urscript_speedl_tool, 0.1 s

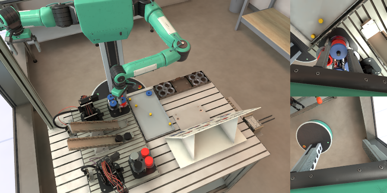R -644 757 922, -1 100 1, -98 -1 -21, 110. L -145 991 767, 0 100 0, -46 0 -89, 40. Base. Camera 1926, -1 78 62, 100 1 0

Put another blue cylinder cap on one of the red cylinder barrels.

speedl(in_tool([0.000, 0.000, 0.000, 0.00, 0.00, 0.00]), a=5) # right
rq_move(0) # right
speedl(in_tool([0.000, 0.004, 0.001, 0.00, 0.00, 0.00]), a=5) # left
rq_move(127) # left
set_base([0.000, 0.000, 0.00])
